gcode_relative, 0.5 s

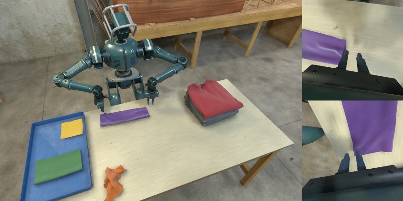R 334 -255 856, -2 0 -100, 100 -7 -2, 20. L 385 134 861, 9 -10 -99, 8 99 -9, 26. Base. Camera 1403 -185 1938, -68 22 -70, 30 95 0

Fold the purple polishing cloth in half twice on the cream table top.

T1 G91 G1 X1.3 Y11.6 Z19.9 A0.2 B-1.1 C5.3 S20.0
